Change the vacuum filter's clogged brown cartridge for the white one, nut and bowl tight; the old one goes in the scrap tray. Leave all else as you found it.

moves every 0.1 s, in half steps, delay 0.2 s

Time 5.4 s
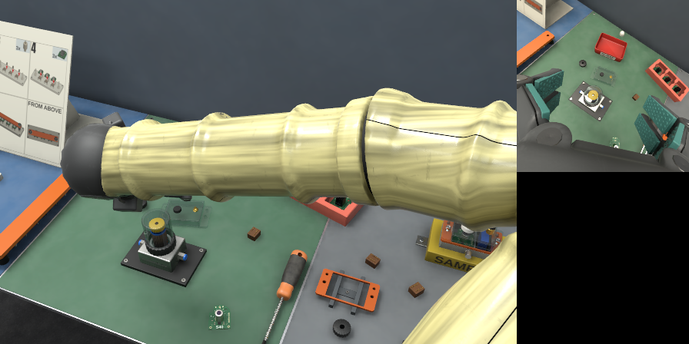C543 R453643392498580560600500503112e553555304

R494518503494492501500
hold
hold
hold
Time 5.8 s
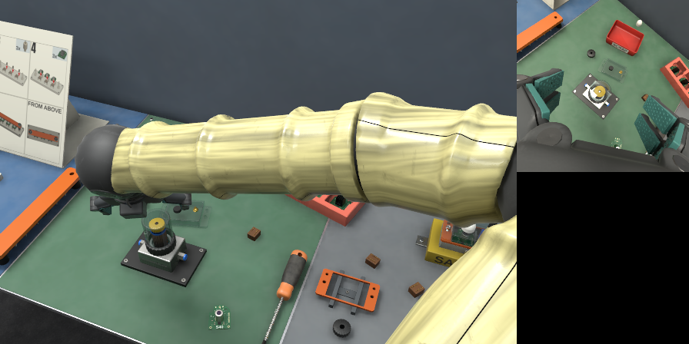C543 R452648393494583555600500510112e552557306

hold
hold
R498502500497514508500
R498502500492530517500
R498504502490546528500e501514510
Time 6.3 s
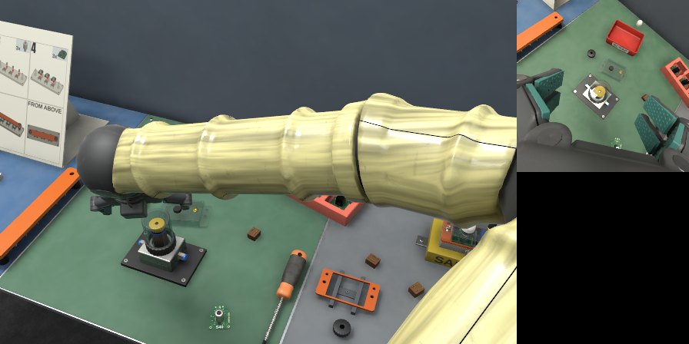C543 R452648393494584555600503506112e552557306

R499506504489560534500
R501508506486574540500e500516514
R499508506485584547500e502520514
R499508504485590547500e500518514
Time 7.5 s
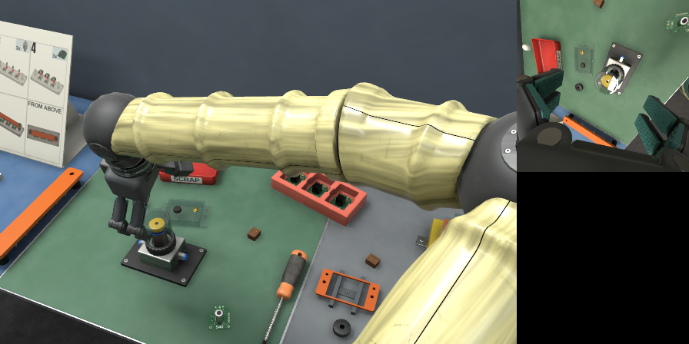C543 R452653396497595531453526416112e549564314

R499508506486600526497e482492513
R499508504485600522500e480492513
R499510506485602520494e478490513
R499512504486602518500e475488512
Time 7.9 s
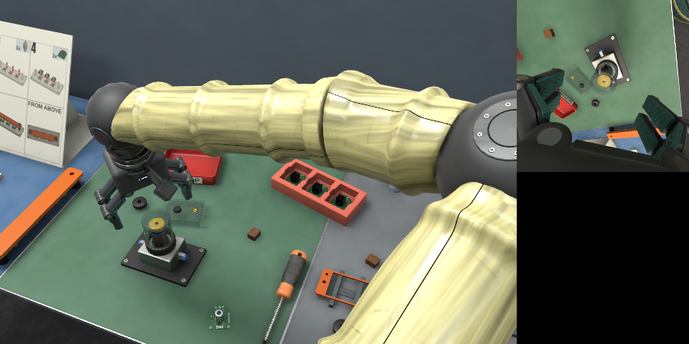C543 R452655397498598522404505472109e545562317

R499510506486602516496e475484510
R499510504486602514500e471482512
R499510504488602512495e469482513
R499514504487602508500e468482513
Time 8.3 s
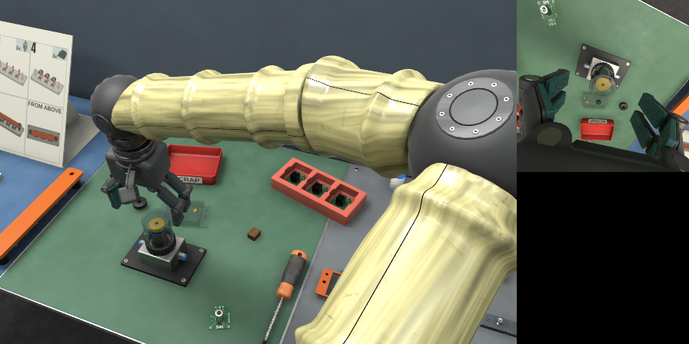C543 R452658398499599512413493548101e539559320

R499516504487600506495e466482513
R499516504490590503500e467482511
R499516504492576501495e471486510
R500516502494558501500e477490509
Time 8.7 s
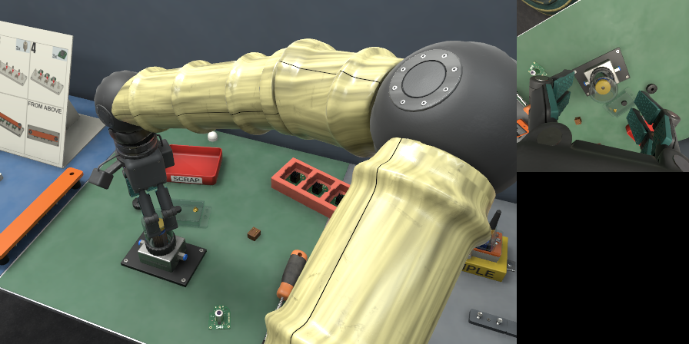C543 R451661399500600503469497595091e532555323

R500522502496544501490e481496509
R500536500498534500500e484504512
R500548500500526500500e486510516
R500546500500522500500e488510516
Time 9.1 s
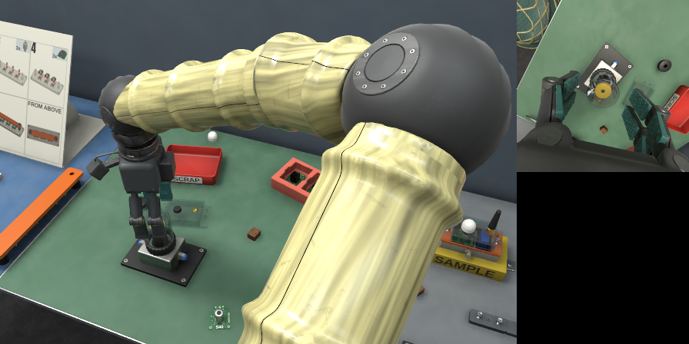C543 R452667399500600500505500600076e527554325

R500538500500518500460e490508512
R498520498500510500460
R498506498500502500460
R500502498500500500490
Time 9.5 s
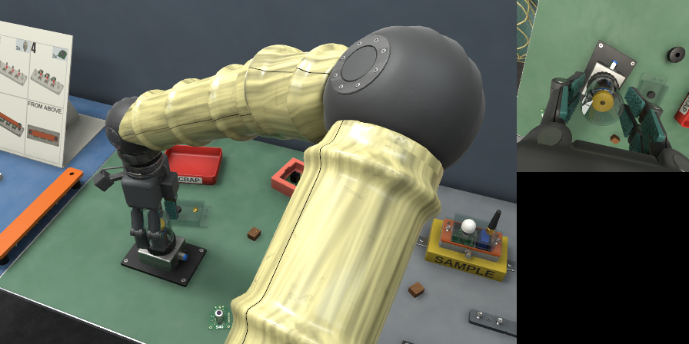C543 R452675400500600499519500598049e525556328

R500502498500500500490
R500502498500500500490
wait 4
R500502498500454500500e516518502
R500500498500410500500e533536503
R500500498500392500500
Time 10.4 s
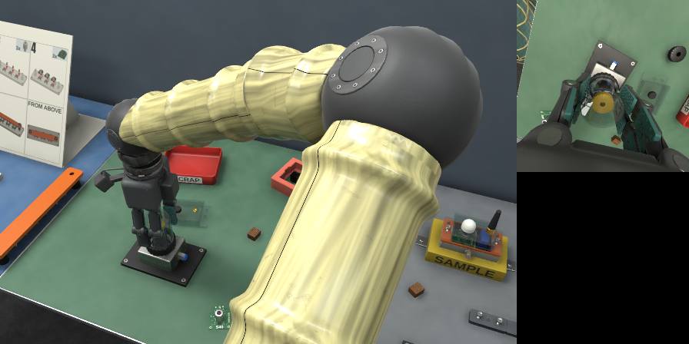C543 R452675400500600500515500599048e526557328

R500500498500390500500e535542505
R500500498500390500500
R500500498500392502500e531540502
R500500498500392502500e529542502
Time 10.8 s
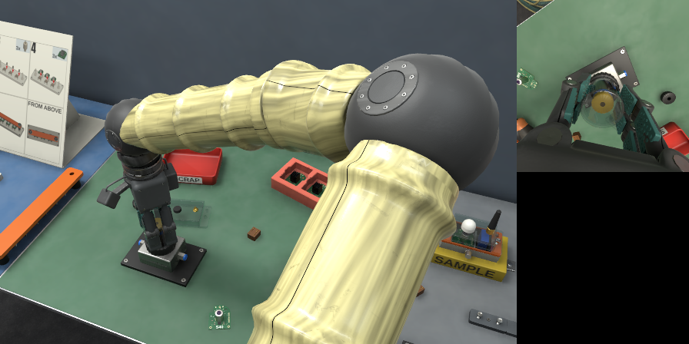C543 R452675400501600500440501580048e533565329

R500500498500392502500e527540502
R500500498500392500500
R500500498500394500500e521534503
R500500498498396500500
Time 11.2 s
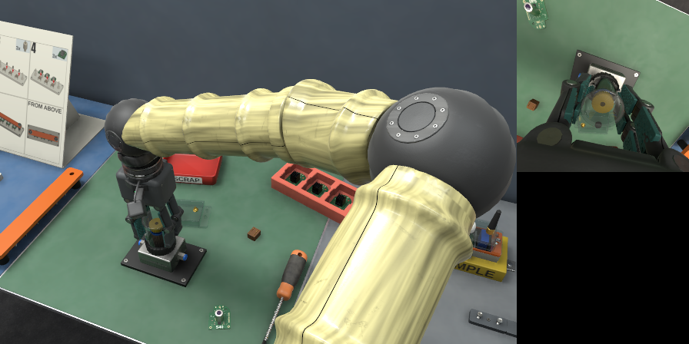C543 R452675400501600500401501512048e537572329

R500500498498398500500e518532501
R500500498500396500500
R500500498500396502500e516528500
R500500498500398500500
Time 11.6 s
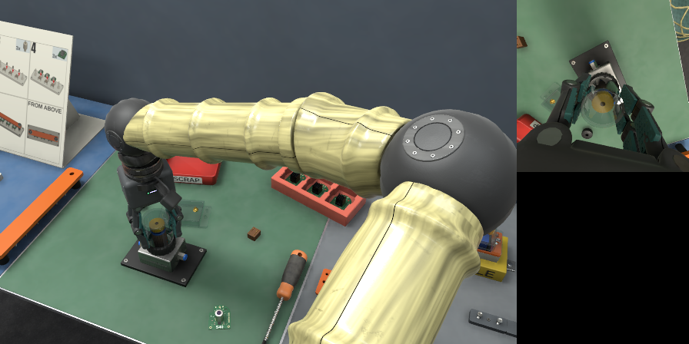C543 R451675400501600500421501439048e541579330

R500500498498396500500e512528502
R500500498498396500500
R500500498498396500500e510526503
R500500498498398500500
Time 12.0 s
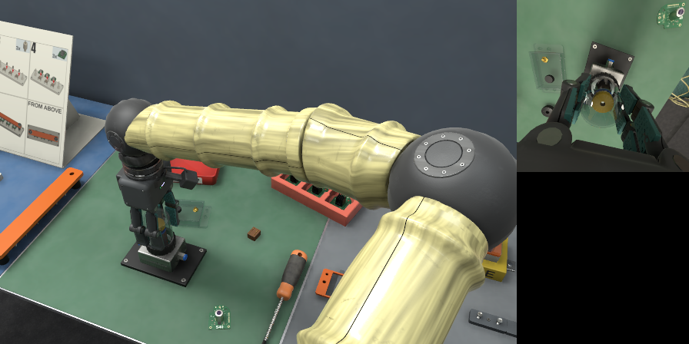C543 R452674400501600500486500401048e543584330

R500500498498398500500e510524501
R500500498498396500500
R500500498498396500500e508524501
R500500498498396500500
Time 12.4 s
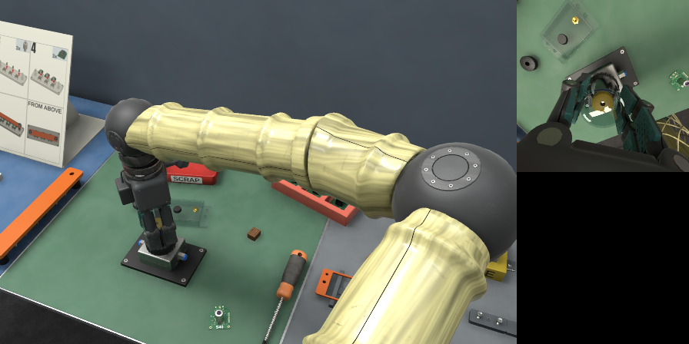C543 R451674400501600500559500419048e545588330

R500500498498396500500e506518501
R500500498500398500500e506518501
R500500498500398500500e506520501
R500500498500400500500
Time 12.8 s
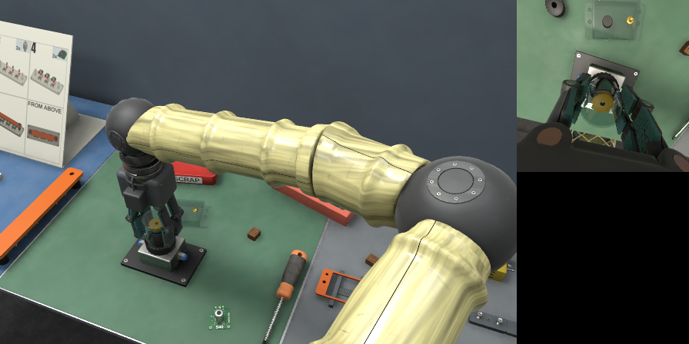C543 R451674400500600500599500484048e546592331

R500500498498430500500e502512502
hold
R500502498500494500500
hold
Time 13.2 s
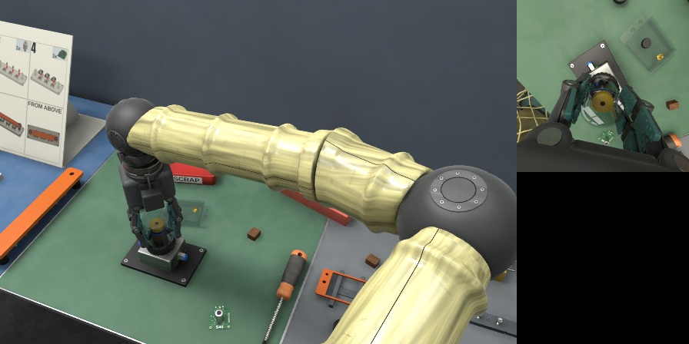C543 R451674400500600500591500541048e547594331

R500500500500500500500
hold
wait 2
R500500500500506500512
R500500498500542500500
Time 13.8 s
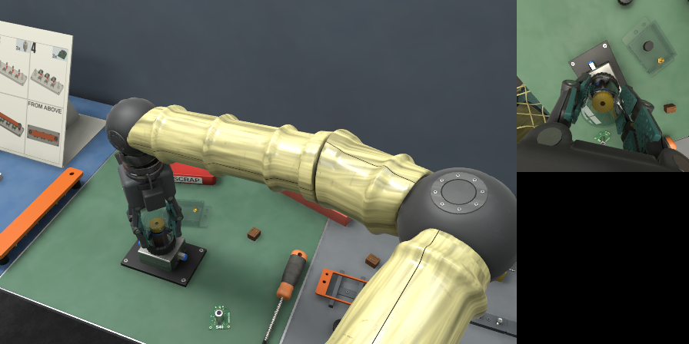C543 R451674400500600500591500542048e547594331

R500500498500580500500e494488501
R498500498500598500500
R498500500500602500500e494486501
R498498500500602500500
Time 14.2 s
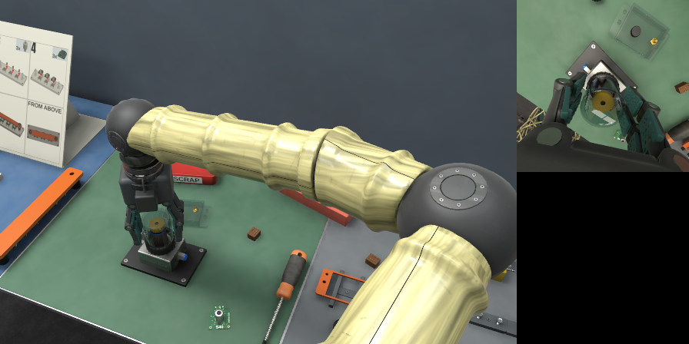C543 R451675399500600500600500493060e546592331

R498500500500600500500e492486501
R498500500500602500500
R500500500498602500500e494484499
R500496500500602500500e494484499
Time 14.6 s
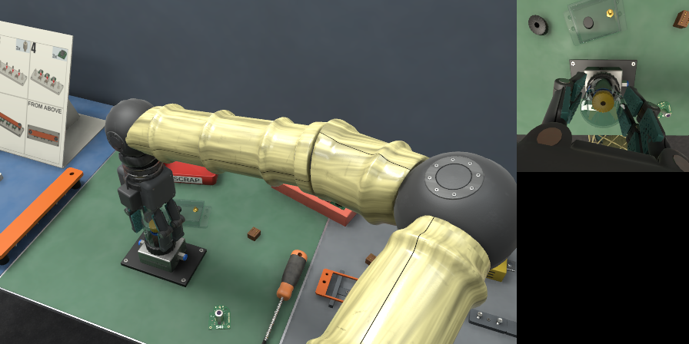C543 R451675399500600500566500425060e545588330

R500500498500602500500
R498500498500600500500e492478499
R498498500500600500500e492482499
R500500500500602500500
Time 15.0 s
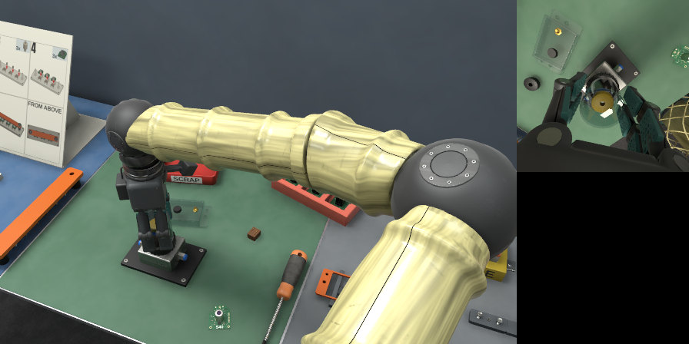C543 R451675399500600500495500400060e543584330

R500500500500602500500e488476500
R498498500500602500500e490480499
R500500500498602500500
R500500500498600500500e486474498
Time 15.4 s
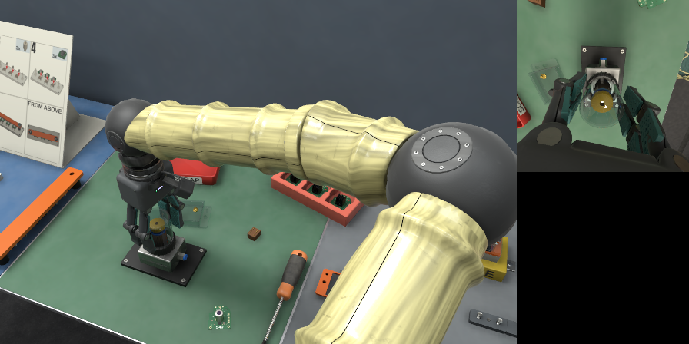C543 R451675399500600500427500432060e541579330

R500498500500602500500e486474498
R500498498500604498500e486472498
R500498498500606500500
R498500500500606500500e479468497
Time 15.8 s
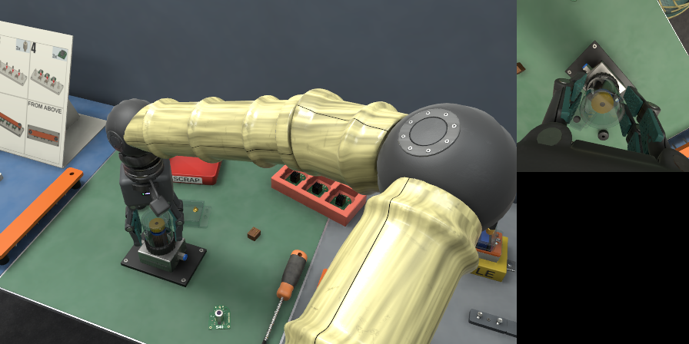C543 R452675399500600500400500503060e538573329

R498498500500606500500e479470497
R500500500500606500500e477468497
R500498500500606500500e473464498
R500500500500606500500e471464496
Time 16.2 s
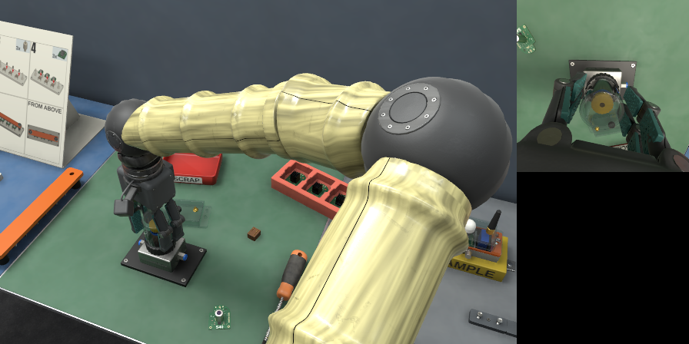C543 R451675399500600500433500574060e533565329

R498498500500592500460
R500498498500518500460e496494499
R500498500500436500460e523526503
R500498498500398500490e531540506
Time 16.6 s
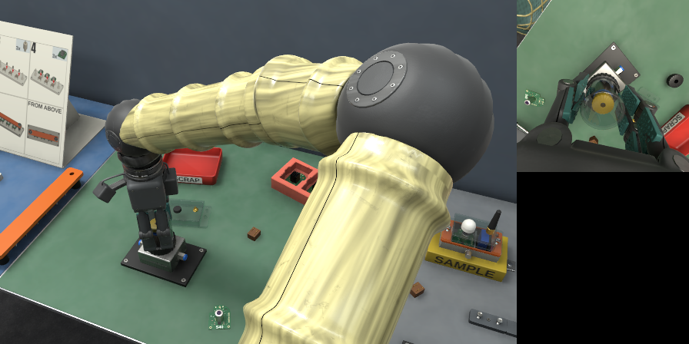C543 R451675399500600500480500598048e529560328

R500498500500392500490
R498498500500392500490e527538504
R498498500500392500500
R498498500500394500500e523536503
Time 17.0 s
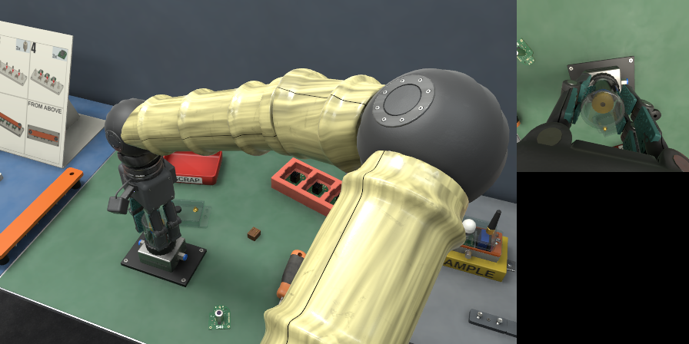C543 R451675399501600500417500555047e535568329

R498498500500394500500
R498498500500394500500e520534501
R498498500500396500500
R498498500498398500500e516528502
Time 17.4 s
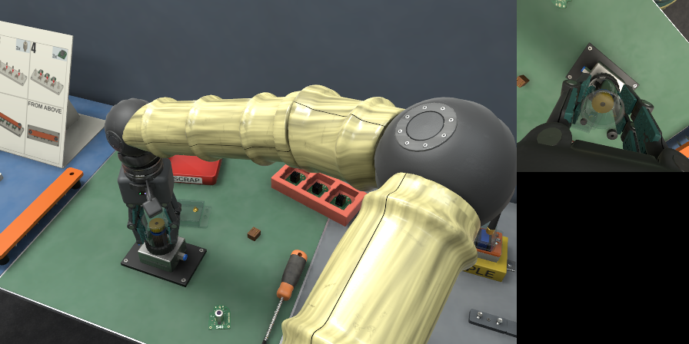C543 R452675399501600500402501478047e539575329

R498498500500398500500
R498498498500398502500e514528502
R498496498500398502500e516528500
R498496498498398502500e512528502
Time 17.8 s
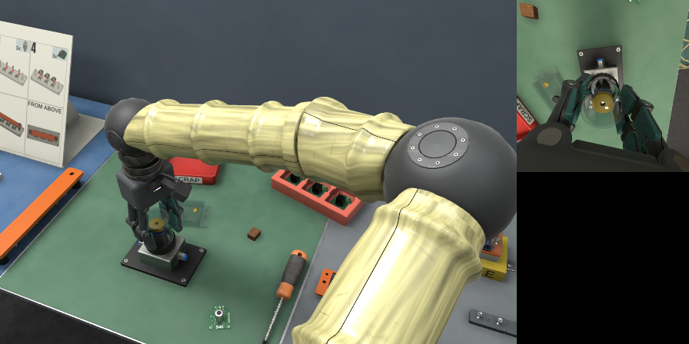C543 R452674400501600500445501416047e542580330

R498496498498398500500
R498496498498398500500e510522501
R498496498498398500500
R498496498498398500500e510524501
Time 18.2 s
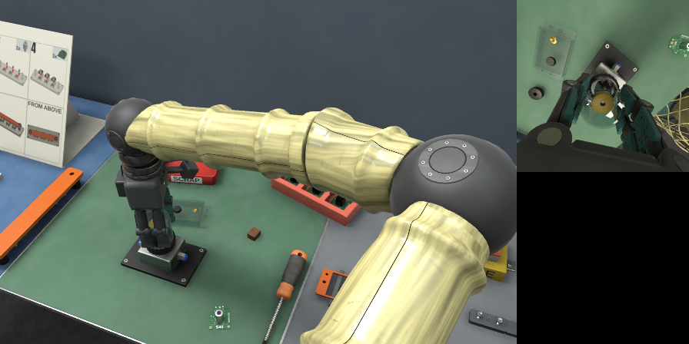C543 R452674400501600500520500402047e544585330

R498496498498398500500
R498496498498398500500e507524503
R498496498498398500500
R498496498500398500500e504516501
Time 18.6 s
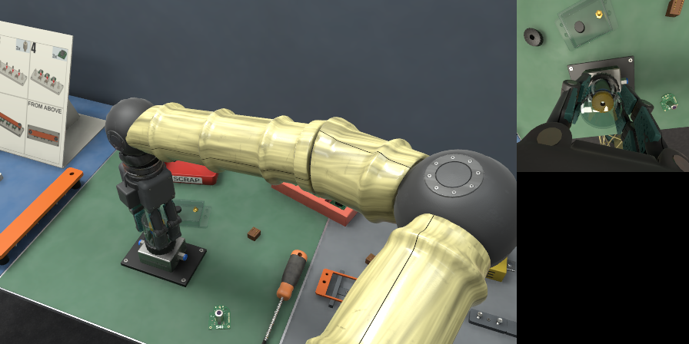C543 R451674400500600500582500443047e546590331

R498494498500398500500
R498494498500398500500e506520501
R498494498500406500500
R498494498500442500500
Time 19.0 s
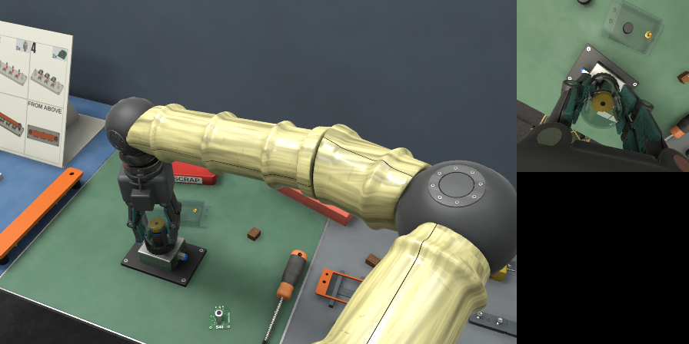C543 R451674400500600500599500517047e547594331

R498494498500478500500
hold
hold
R500498498500500500500
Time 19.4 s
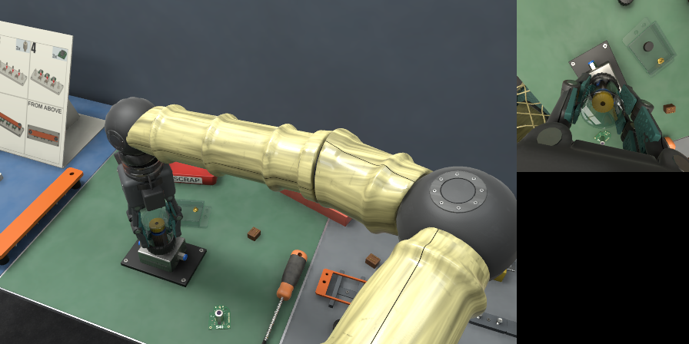C543 R451674400500600500590500543047e547594331

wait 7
R500498500500508500512
R500498498500540500500
R498496498500574500500e498488498
R498498498500592500500
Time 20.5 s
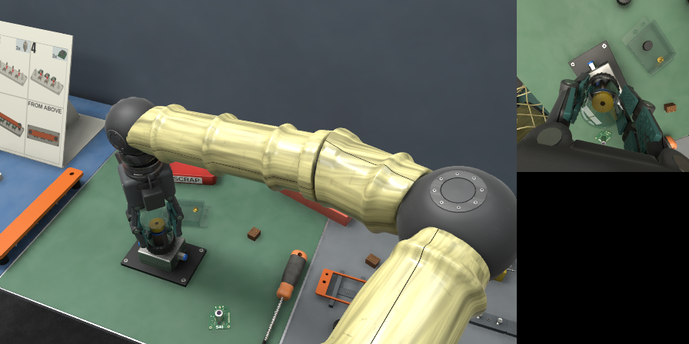C543 R452674400500600500595500531060e547593331

R500500500500598500500e496486499
R500498500500602500500
R498498500500602500500e492484501
R498498500500602500500
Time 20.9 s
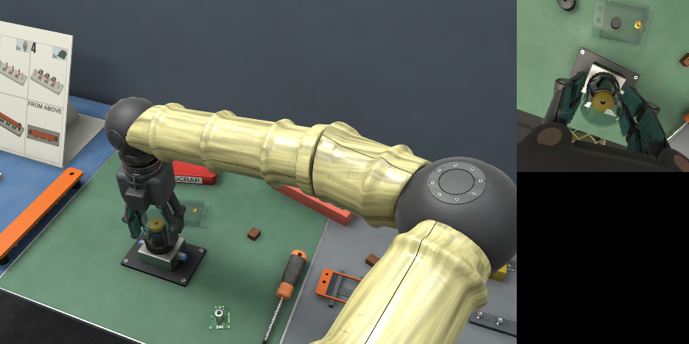C543 R451674399500600500591500459059e546590330

R500502500500602500500e494482499
R500500500500602500500e496486499
R500500498500600500500
R498500500500600500500e490478499
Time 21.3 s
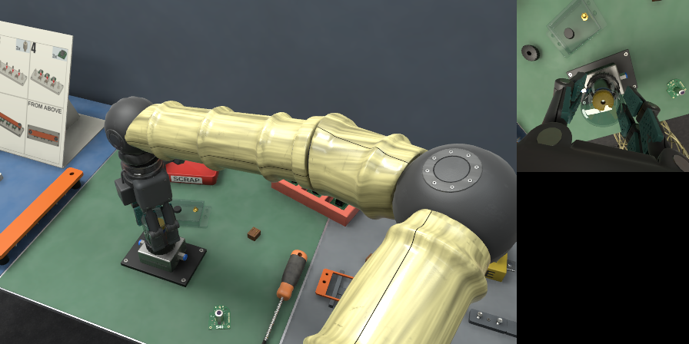C543 R451674399500600500536500407059e544586330

R498498500500602500500e492482499
R500500500500602500500
R500500500500602500500e490476497
R498498498498600500500
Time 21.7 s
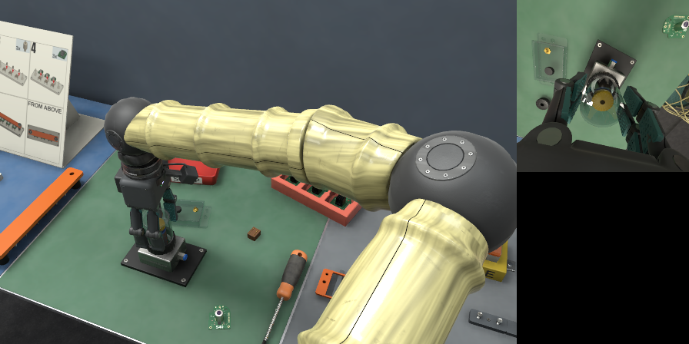C543 R451674400500600500461500408059e542581330

R500500498498600500500e488478500
R500498500500602500500e490476497
R500500500500602500500e486474498
R498500500500602500500e484472498
